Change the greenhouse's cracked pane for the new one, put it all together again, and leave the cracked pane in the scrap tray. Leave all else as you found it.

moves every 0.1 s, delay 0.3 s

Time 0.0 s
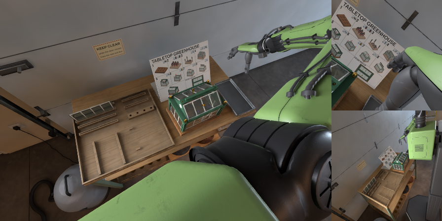C561 R591632391500600500447500585096t515488623i521606624m504606625r487607622e597540315

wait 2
Ri501500500r500489501
Ri502500500m501500500r500458494
Ri502500500m502500500r502437467
Rr503449447
Rr502477457
Rr501496479
Rr500499493
Rr500500495
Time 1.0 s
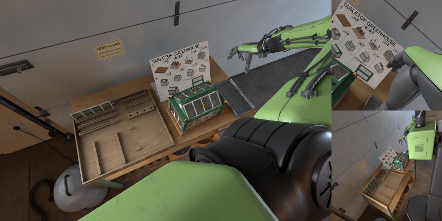C561 R591632391500600500447500585096t515488623i523606624m506606625r490540581e597540315

B500500503
Rr500501498 B500500511
B500500522
R498500501 B500500534
R497500501 B500500544
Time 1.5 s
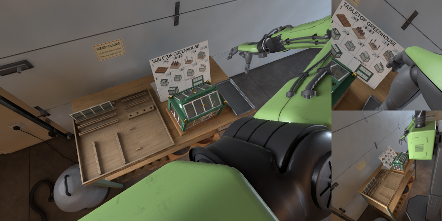C561 R591632391500600500447500585096t515488623i523606624m506606625r490540566e596541316

B500500553
R498499500 B500500562
B500500568
B500500574
R499500500 B500500578
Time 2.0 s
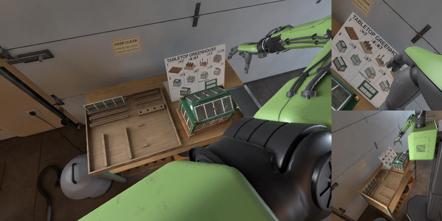C561 R590632391500600500447500585096t515488623i523606624m506606625r490540566e594540317

R498500500 B500500580
B500500580
B500500580
B500500577
B500500573
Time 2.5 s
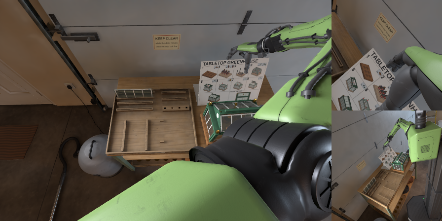C561 R590632391500600500447500585096t515488623i523606624m506606625r490540566e594540318

B500500567
R501499499 B500500561
B500500553
B500500543
R501500499 B500500533
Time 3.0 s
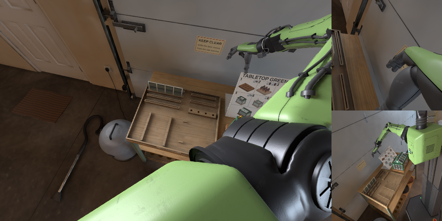C561 R590632391500600500447500585096t515488623i523606624m506606625r490540566e597540315

B500500522
R502500499 B500500511
R502500499 B496500502
B487500499
B475500499
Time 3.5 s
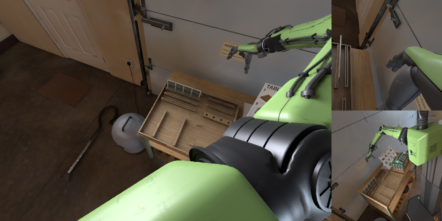C561 R591632391500600500447500585096t515488623i523606624m506606625r490540566e597540315

B464500500
B454500500
B446500500
B439500500
B435500500
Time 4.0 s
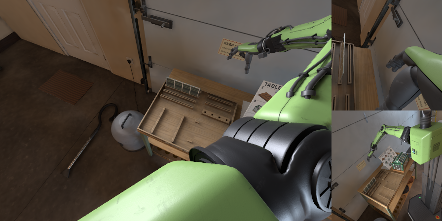C561 R591633391500600499447500585096t515488623i523606624m506606625r490540566e599540312

B433500500
B434500500
B436500500
B440500500
B447500501
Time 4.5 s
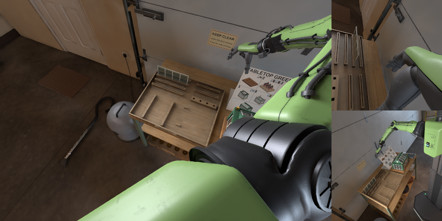C561 R591632391500600500447500585096t515488623i523606624m506606625r490540566e599540312

B456500501
B467500500
B478500500
B490500500
B498500496
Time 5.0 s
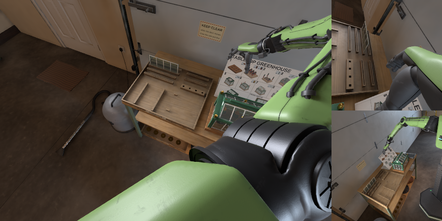C561 R591632391500600500447500585096t515488623i523606624m506606625r490540566e596541316

B501500488
B500500477
R502499498 B500500466
R504499497 B500500456
B500500447
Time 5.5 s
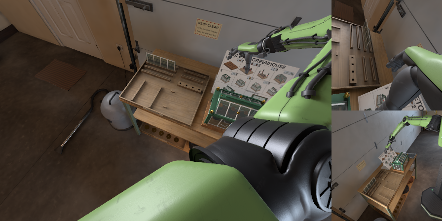C561 R591632391500600500447500585096t515488623i523606624m506606625r490540566e598540315

B500500440
R500500500 B500500433
B500500428
B500500423
B500500420
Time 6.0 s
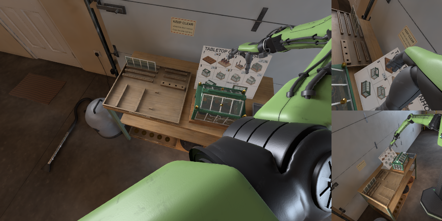C561 R591632391500600500447500585096t515488623i523606624m506606625r490540566e600541313

B500500419
B500500419
B500500420
B500500422
B500500425
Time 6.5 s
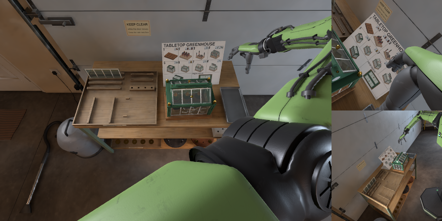C561 R591633391500600500447500585096t515488623i523606624m506606625r490540566e600541312

B500500431
B500500438
B500500446
B500500454
R498500500 B500500463
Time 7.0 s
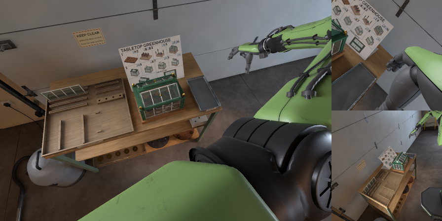C561 R591632391500600500447500585096t515488623i523606624m506606625r490540566e599541313

R498500501 B500500473
B500500484
R498499501 B500500494
hold
R498500500
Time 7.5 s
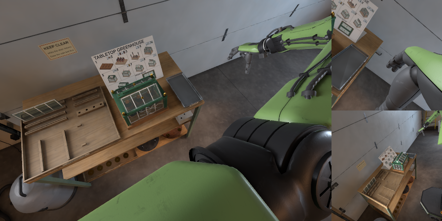C561 R591632391500600500447500585096t515488623i523606624m506606625r490540566e597541315

hold
hold
R501502498501500500500t500501500i501498501m500499500
R503513490504501501500t500509501i500488501m500491500
R504526481508502502500t500512501i500486501m500488500
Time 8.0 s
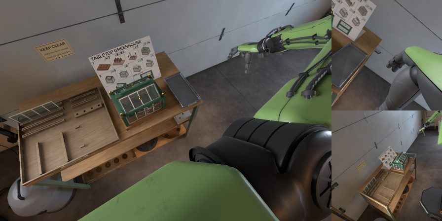C561 R591632391500600500447500585096t515488623i523606624m506606625r490540566e597540315

R499537474510502503500t500514501i500488500m500488500
R491541471511503504500t500512500i500490499m500488500
R480540473511503503500t500512500i500489500m500488500
R470537477510503503500t500513500i500488500m500488500
R461533481509502503500t500513500i500488500m501488500
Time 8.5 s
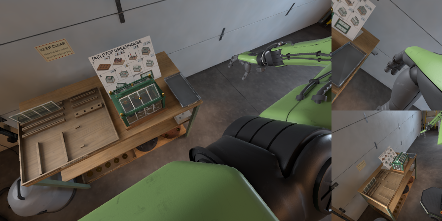C561 R591644383496599511450488586075t515502624i523590625m506593625r490540566e607554302

R457528483508502503500t500511500i500488500m501488500
R454523486506502502500t500509500i500488500m500488500
R452518488506502502500t500509500i500495500m500493500
R450513490505501503500t500503500i500496500m500495500
R448509492505501503500t500503500m500496500
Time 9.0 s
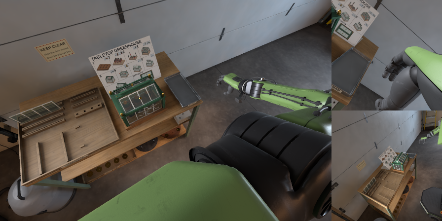C561 R573662373492596528455472585038t515520624i523572625m507574625r490540566e607581284

R447504493504500502500t500502499i500498499m500498499
R448500494504500502500t501512497i500494498m500494498r500500498
R448497495503500503500t500503500i500499500m500498500r501500500
R448494495503500503500t501508498i500496499m500496499r500500498
R449490496503499503500t499495501i500503501m500503501r500500501
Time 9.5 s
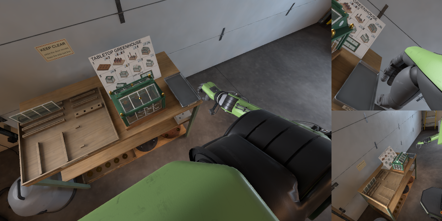C561 R545667368489592537458462582024t515527624i523565625m506566625r490540566e595602274

R449486496503499503500
R450483496503499503500m500503501
R451481496503498502500t500498501
R452479495503498502500
R454476495502498503500
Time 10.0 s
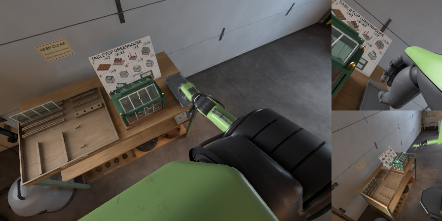C561 R518662366484590542460456580021t515529624i523565625m506566625r490540566e577617269

R455474494502498503500
R456472494503497503500
R457469494503497503500
R459467494503497503500
R461466493503497503500
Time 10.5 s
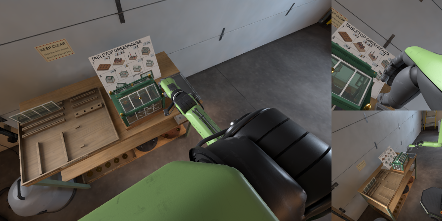C561 R493650364479587545459450576023t515528624i523566625m506566625r490540566e556626266

R463466492503497503500
R469469493502497502500
R477476494502498502500
R487486496
hold
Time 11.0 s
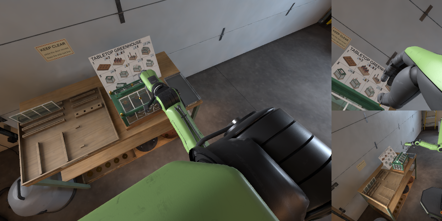C561 R472632361472583548457444571023t515528624i523566625m506566625r490540566e536629264

R499500500500500500500
hold
hold
R499504499e500504500
R500509499e500509500
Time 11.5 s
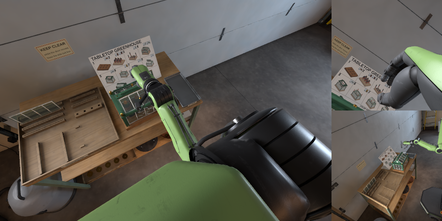C561 R468627360470582549457442569023t515528624i523566625m506566625r490540566e532629264

R500516500e500516500
R500521500e500520500
R500526500e501522499
R500525500e501522499
R500524500e500522500
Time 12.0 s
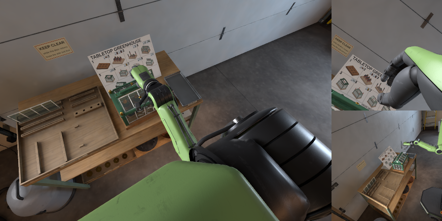C561 R468627360470582549457442570023t515528624i523566625m506566625r490540566e532630264

R500522500e500522500
R500521500e500521500
R500521500e500521500
R500521500e500521500
R500520500e499521500
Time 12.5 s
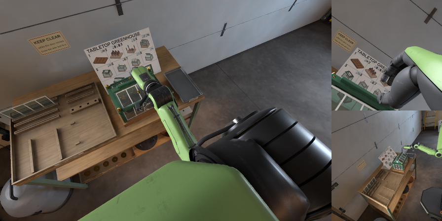C561 R468628360470582549457442569023t515528624i523566625m506566625r490540566e532630263

R500521500e499521500
R500521500e499521500
R500521500e499521500
R500520500e499521500
R499518500e499521501
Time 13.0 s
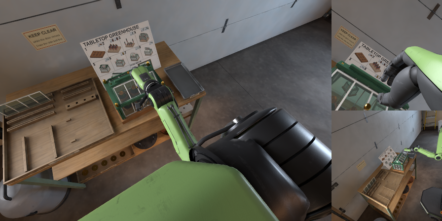C561 R468628360470582549457442569023t515528624i523566625m506566625r490540566e532630263

R499513500e498519502
Re499511502
hold
hold
hold
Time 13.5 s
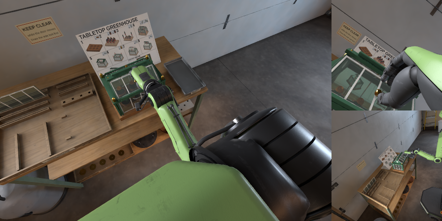C561 R468627360470582549457442569023t515528624i523566625m506566625r490540566e532629264

hold
R499507504
R497513508
R495515510
R495513509
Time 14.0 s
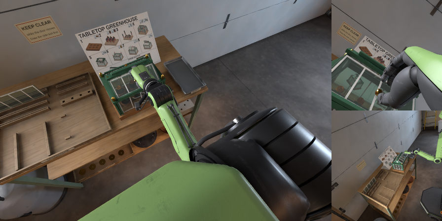C561 R467627360470582549457442569023t515528624i523566625m506566625r490540566e532629264

R497508505
hold
hold
hold
hold
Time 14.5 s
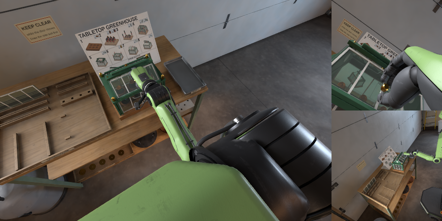C561 R466633364470582549457442569023t515528624i523566625m506566625r490540566e531629266

hold
Rt500505500i500496500m500495500
hold
Rt500505500i500496500m500495500
Rt500505500i500496500m500495500
Rt500505500i500496500m500495500
Rt500505500i500495500m500500499
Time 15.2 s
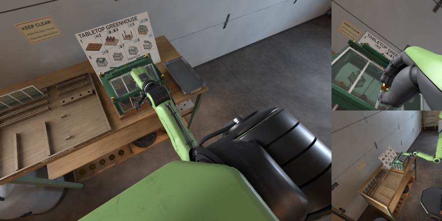C561 R466633364470582549457442570015t515532624i523562625m506562625r490540566e531629266

Rt500505500i500495500m500501500
Rt500503499i500499500m500497499
Rt500506498i499498499m500494499r500500498
Rm499493498r500500497
Rt501507498i499496499
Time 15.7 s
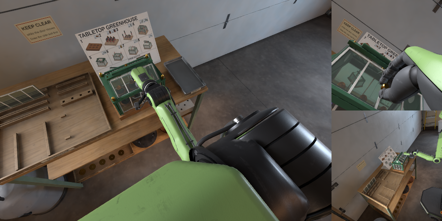C561 R466633364470582549457442570008t515536625i524558626m507561626r490540566e531629266

Rr500500497
Rt501508497r500500497
Rr500499499
Rt501508498r500498499
hold
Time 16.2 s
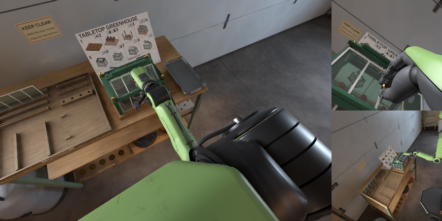C561 R466633364470582549457442569006t515537624i524558626m506558626r490540561e531629266

hold
Rm500496499r500499499
Rt500506498
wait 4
R501500499503500502500
R502500497506500503500
R502499496508500504500
R502498495508500505500
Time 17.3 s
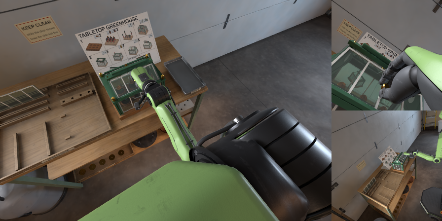C561 R466633364469581550458441569006t515537625i524558626m506558626r490538560e531629265

R501497496508500505500
R501494497507500504500
R502486496r500500499
R504479493500500500500
R505481492495500497500
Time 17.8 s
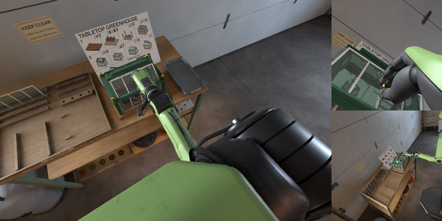C561 R466631362463570561463429560006t515536625i524558626m506558626r490538560e534629260

R504485492490500494500
R504488493487500492500
R504489493487500492500
R504489493487500492500
R504489493487500492500
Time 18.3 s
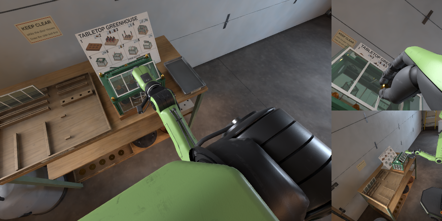C561 R469623358468579552458439567006t515536625i524558626m506558626r490538559e533629262

R504490493488500493500
R503493494490500494500
R502496497
hold
hold
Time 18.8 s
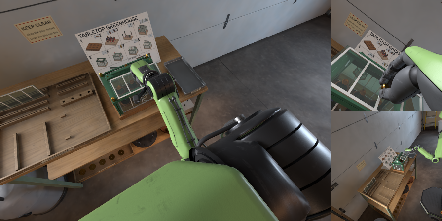C561 R472618354480592534451461578006t515536625i524558626m506558626r490538559e527628271

hold
hold
B500500505
B500500515
B500500528
R498500499 B500500539
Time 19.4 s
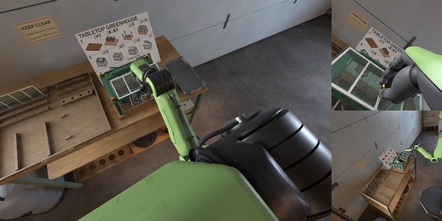C561 R472618354481593532451462579006t515536625i524558626m506558626r490538559e527627272

B500500549
B500500558
B500500565
B500500571
R499499500 B500500576
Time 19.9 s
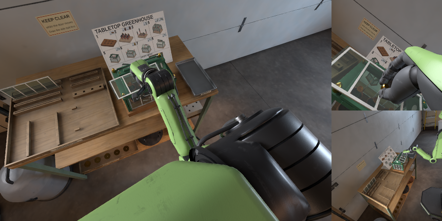C561 R471618353481593532451462579006t515536625i524558626m506558626r490538559e525627272

B500500579
B500500580
B500500580
B500500578
B500500575
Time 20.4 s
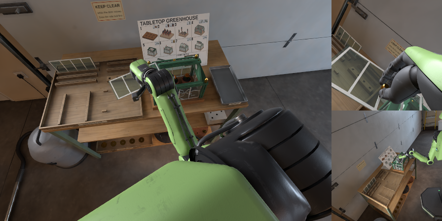C561 R471618353481593532451462579006t515536625i524558626m506558626r490538559e525627272

B500500569
B500500562
B500500554
B500500545
B500500535
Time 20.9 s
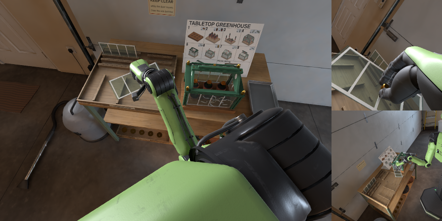C561 R471618353481593532451462579006t515536625i524558626m506558626r490538559e526627272

R501500500 B500500523
B500500512
hold
R501499499
hold
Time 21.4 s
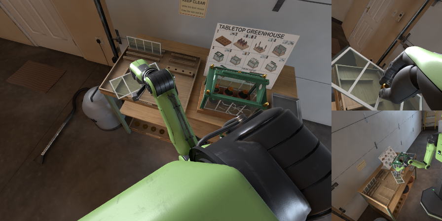C561 R472618354481593532451462579006t515536625i524558626m506558626r490538559e527627272

hold
R501501502500501500500
R509508511498504499500
R517517521495507498500
R523527528493510498500
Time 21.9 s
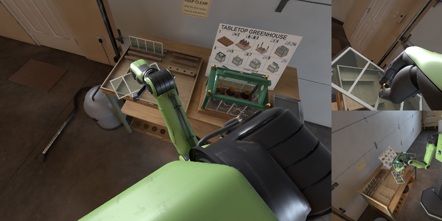C561 R472618353481593532451462579006t515536625i524558626m506558626r490538559e527627272

R526534531493511498500
R527537532493511497500
R527538532493511497500
R526538532493511497500
R527538532493511497500
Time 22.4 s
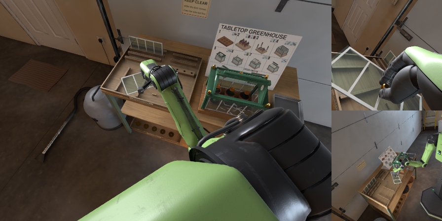C561 R482631366489596525463472589006t515536625i524558626m506558626r490538559e538625282

R526537532494510498500
R526538531494510498500
R526539531493510497500
R525539529494509497500
R520538523495506498500
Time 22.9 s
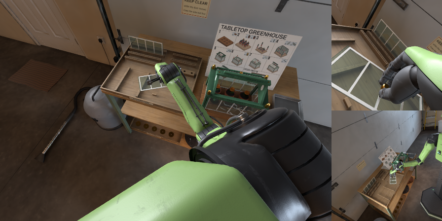C561 R496652382497599514480486597006t515536625i524558626m506558626r490538559e542621293

R515536516497503499500
R508529508499500499500
R503522502500498499500
R500511499
R500504499
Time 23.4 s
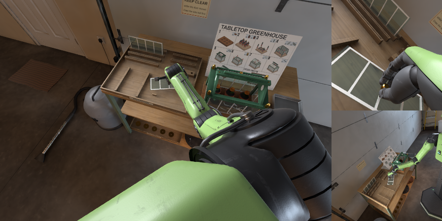C561 R506673394502600504492496600006t515536625i524558626m506558626r490538559e538616302

R500500500
hold
hold
hold
Rt500503499i500498499m500498499
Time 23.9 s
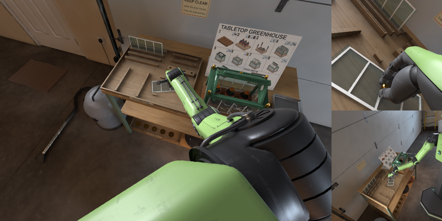C561 R506677395502600504490496599007t515536625i524558626m506558626r490538559e537616302

Rt501500500i500499500m500499500
Rt500498500i500502500m500502500
Rt500497500i500503500m500503500
Rt500496500i500504500m500504500
Rt500493500i500507500m500507500r500501502
Rt500495500i500505500m500505500r500501504
Rt500496500m500503499r500501505
Rt500498500r500501504
Rr500501503
R499492499500501500500m501500500r500501502
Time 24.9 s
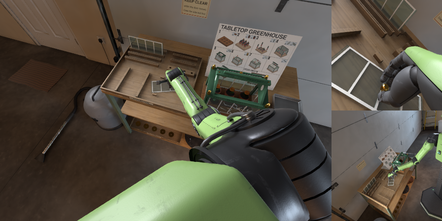C561 R506677395502600504490496599021t515529625i524565626m506565626r490539562e538616302

R499477498500502500500
R496465492t500501500i500499500
R491461482
R487461474499499500500
R485461470498498500500
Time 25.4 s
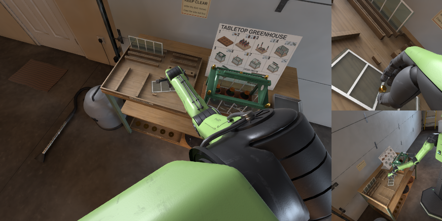C561 R506673394502600504491496600023t515528625i524565626m507565625r490540566e539617301

R483462469498497501500
R483462469499497501500
R483462470498496500500
R484462469498495500500
R483462469498494500500
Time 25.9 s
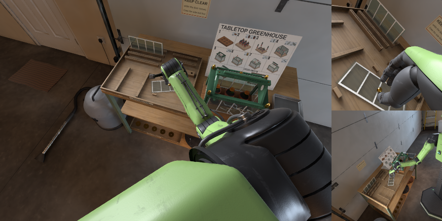C561 R500652381502600503489497599021t515529624i524564626m507565625r490540566e542620295

R483464468498493500500
R484468471498493501500
R486478476499493500500
R490488484499494500500
R495495492
